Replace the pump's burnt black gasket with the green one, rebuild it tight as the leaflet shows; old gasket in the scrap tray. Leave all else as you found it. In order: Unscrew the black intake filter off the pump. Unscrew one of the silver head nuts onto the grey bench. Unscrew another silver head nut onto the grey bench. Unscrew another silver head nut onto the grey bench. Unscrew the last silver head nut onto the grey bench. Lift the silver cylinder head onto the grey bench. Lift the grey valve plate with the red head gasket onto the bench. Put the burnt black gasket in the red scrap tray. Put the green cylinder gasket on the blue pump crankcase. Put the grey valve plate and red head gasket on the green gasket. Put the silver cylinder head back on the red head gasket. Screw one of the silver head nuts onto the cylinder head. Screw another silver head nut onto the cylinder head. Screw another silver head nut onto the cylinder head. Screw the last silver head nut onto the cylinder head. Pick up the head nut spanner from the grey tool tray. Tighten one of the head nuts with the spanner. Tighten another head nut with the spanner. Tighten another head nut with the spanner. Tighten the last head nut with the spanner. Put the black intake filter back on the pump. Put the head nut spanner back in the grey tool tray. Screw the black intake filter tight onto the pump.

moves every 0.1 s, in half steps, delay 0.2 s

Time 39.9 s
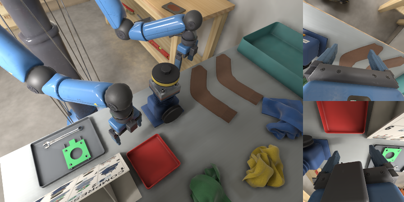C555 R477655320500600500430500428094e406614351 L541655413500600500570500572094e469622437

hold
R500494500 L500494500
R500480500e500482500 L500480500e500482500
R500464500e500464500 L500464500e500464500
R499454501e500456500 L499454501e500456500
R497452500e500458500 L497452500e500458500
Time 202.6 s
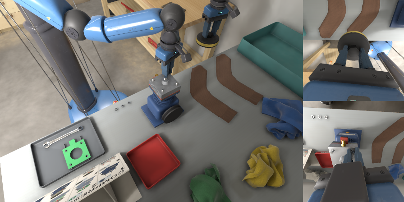C555 R516631374500600500557500582012e438585387 L567624429500600500407500463036e495577460

hold
hold
R499498498499500498511
hold
hold
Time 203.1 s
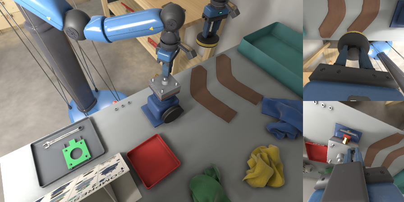C555 R516631374500600500549500587012e438585387 L567624429500600500407500463036e495577460

hold
hold
hold
R498500501500526500500
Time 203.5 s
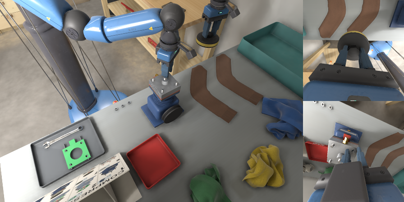C555 R516630374501600500548500587023e437585387 L567624428500600500407500463036e495577460

R498500501500574500500
R500500500500606500500
R500498500500616500500
R498498501500616500500
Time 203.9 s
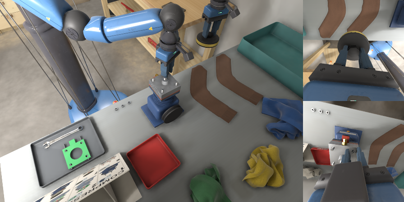C555 R516631374501600500577500564023e437585387 L567624428500600500407500463036e495577460

R498500501500616500500
R500500500502618499500
R500498500502616499500
R498498501500616500500
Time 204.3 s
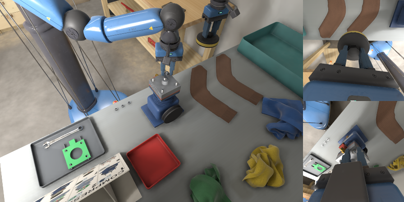C555 R516631374500600499598500479023e438585387 L567624428500600500407500463036e495577460

R498500501500616500500
R500500500500616500500
R499498498502616499500
R500498500502616499500
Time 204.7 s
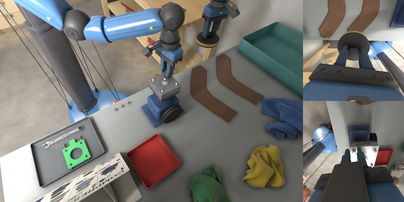C555 R516631374500600499545499411023e438585387 L567624428500600500407500463036e495577460

R498500501501616502500
R498498501500616500500
R500498500500618500500
R500500500502618499500
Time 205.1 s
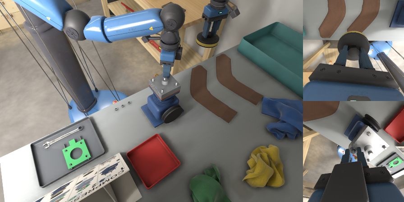C555 R516630374500600500458500409023e438585387 L567624428500600500407500463036e495577460

R500500500500616500500
R497500499500616500500
R498498501500616500500
R498498501500616500500
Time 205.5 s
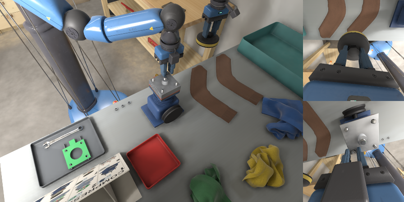C555 R516631374500600500403500477023e438585387 L567624428500600500407500463036e495577460

R500498500499616498500
R500500500499606498500
R498500501502590499500
R498498501502564499477
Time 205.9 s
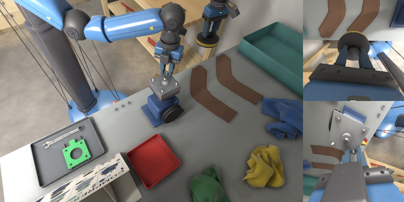C555 R516630374500600499420500561023e438585387 L567624428500600500407500463036e495577460

R499500498500528500500
R500500500
R500498500500500500500
hold
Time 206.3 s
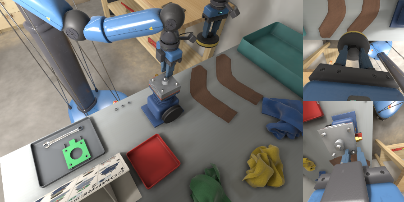C555 R516631374500600500449500586015e438585387 L567624428500600500407500463036e495577460

hold
R498498501500474500500
R498498501500428500500
R498498501500396500500
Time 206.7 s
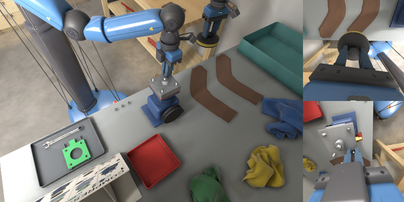C555 R516631374500600500442500581012e438585387 L567624428500600500407500463036e495577460

R498498501500388500500
R498498504500388500500
R497498502500388500500
R497498502500386500500
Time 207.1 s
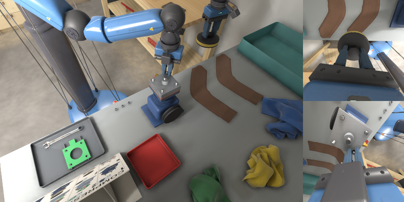C555 R516631374500600500401500512012e438585387 L568624428500600500407500463036e495577460

R497498502500386500500
R495498503498388501500
R495498503498388501500
R494498502501386502500
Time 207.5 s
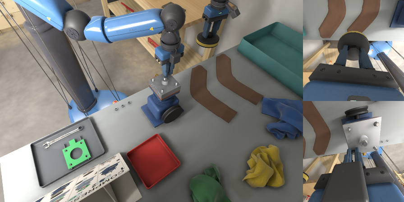C555 R516631374501600500427500432012e438585387 L568624428500600500407500463036e495577460

R494498502501386502500
R494498502498388501500
R493498500498388501500
R493498500498386501500
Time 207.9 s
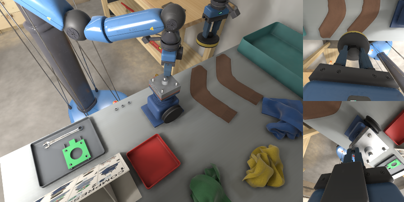C555 R516630374501600500505500400012e438585387 L568624429500600500407500463036e495577460

R493498500498386501500
R494498499498388501500
R494498499498388501500
R493498497498388501500
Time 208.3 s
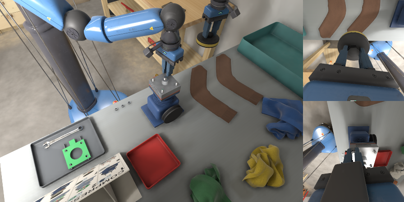C555 R516630374501600500580499440012e438585387 L568624429500600500407500463036e495577460

R495498496498388501500
R496498498498386501500
R496498498498386501500
R498498497498388501500
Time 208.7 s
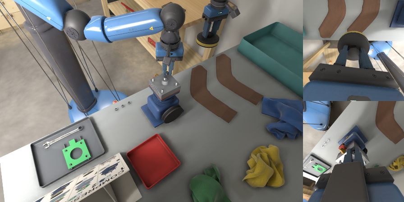C555 R516630375500600500597500523012e438585387 L567624429500600500407500463036e495577460

R498498497500388500500
R498498497499412498500
R499498498499460498500
R499498498500492500500
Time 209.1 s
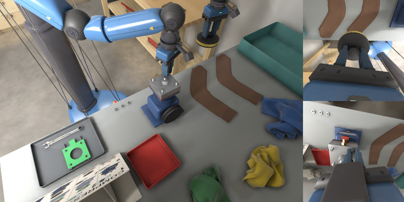C555 R516630374500600500552500585012e438585387 L567624429500600500407500463036e495577460

hold
hold
R499498498500500500511
hold
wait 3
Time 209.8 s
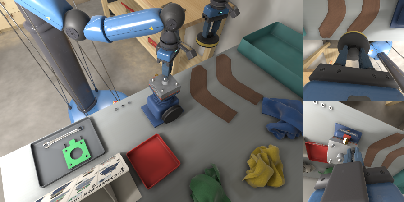C555 R516630374500600500549500587012e438585387 L567624429500600500407500463036e495577460

hold
R498500501500526500500
R498500501500574500500
R498498501500606500500
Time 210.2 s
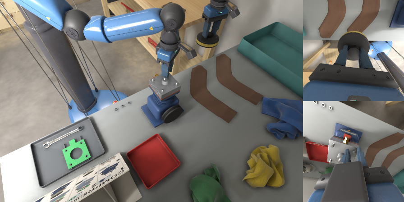C555 R516630374500600500551500586023e438585387 L567624428500600500407500463036e495577460

R500498500500616500500
R500500500500616500500
R500500500500616500500
R498500501500616500500
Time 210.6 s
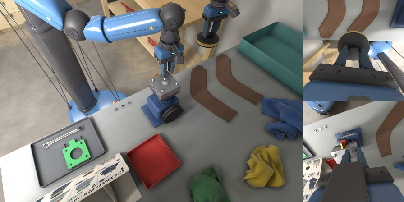C555 R516630374500600500597500523023e438585387 L567624429500600500407500463036e495577460

R498498501500616500500
R498498501500616500500
R500498500500616500500
R500500500500616500500
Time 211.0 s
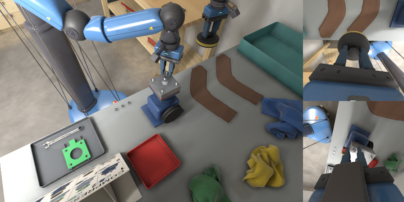C555 R516630374500600500579500439023e438585387 L567624428500600500407500463036e495577460

R500500500502616499500
R498498501502616499500
R497498499500616500500
R500500500500616500500
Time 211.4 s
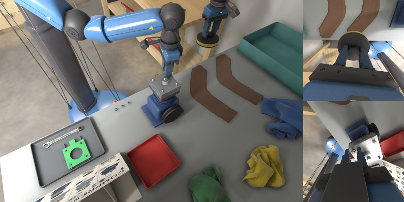C555 R516630374501600500502500400023e438585387 L567624429500600500407500463036e495577460

R500500500500616500500
R498498501500618500500
R498498501502616499500
R500500500502616499500
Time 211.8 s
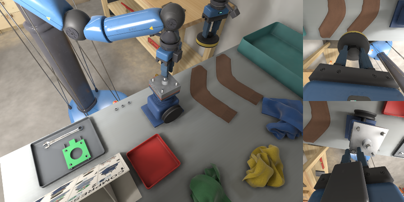C555 R516630374500600500423500437023e438585387 L567624428500600500407500463036e495577460

R499500498500616500500
R500498500500616500500
R498498501500616500500
R498500501500608500500
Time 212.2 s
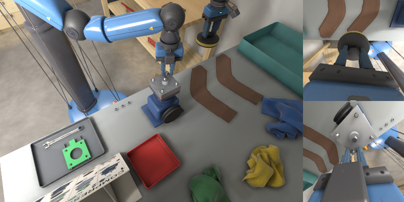C555 R516630374500600500402500521023e438585387 L567624428500600500407500463036e495577460

R500500500500592500500
R500498500500562500477
R500498500499528498500
hold
